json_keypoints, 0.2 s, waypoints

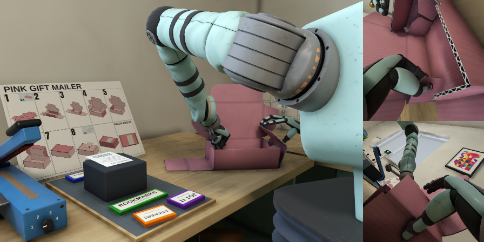R 510 -114 895, 29 79 -54, 13 53 84, 81, tips 12 -14 102, 18 90 104, 3 90 105. L 582 52 842, 44 3 -90, -22 97 -7, 0, tips 14 -34 104, 18 -44 106, 3 -43 105. Base. Camera -319 511 1118, 92 -34 -17, -34 -94 1
{"right": {"points": [474.8, -208.8, 960.1, 503.7, -141.1, 852.8, 516.7, -87.7, 937.1], "thumb": [12.1, -14.0, 101.9], "index": [18.2, 89.8, 104.0], "middle": [3.4, 89.7, 105.3]}, "left": {"points": [529.8, 48.9, 949.7, 579.9, 62.1, 841.0, 584.3, 42.6, 842.5], "thumb": [13.9, -34.1, 103.7], "index": [17.8, -43.6, 105.8], "middle": [3.0, -42.8, 104.8]}, "base": [0.0, 0.0, 0.000]}

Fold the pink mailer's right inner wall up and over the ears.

{"right": {"points": [477.5, -200.0, 963.0, 506.2, -135.4, 853.7, 519.3, -79.7, 936.5], "thumb": [13.2, -10.5, 103.4], "index": [18.2, 89.7, 103.8], "middle": [3.5, 89.9, 105.3]}, "left": {"points": [530.1, 48.5, 945.7, 579.4, 61.6, 836.6, 583.7, 42.1, 838.1], "thumb": [18.8, -62.6, 88.2], "index": [14.9, -18.5, 91.8], "middle": [3.5, -38.8, 103.2]}, "base": [-0.1, -0.1, 0.000]}
